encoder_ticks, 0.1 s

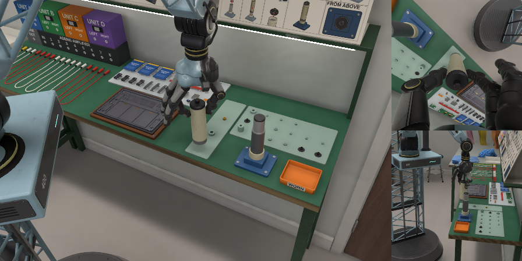R joints 16 35 47 123 -39 40 -123, 545 203 167, -4 0 -100, -100 -1 4, 38, tips 0 -32 175, 30 94 176, 0 29 177, -30 95 176. Torso joints 605. Base. Camera 435 -570 773, 10 74 -66, 98 -18 -6
2230,2451,2580,3443,1606,2508,645,38,0,-32,175,30,94,176,0,29,177,-30,95,176,605,0,0,2048

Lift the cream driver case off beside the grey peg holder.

2196,2479,2539,3454,1566,2467,684,23,0,-9,167,30,94,176,0,-5,164,-30,95,176,605,0,0,2048
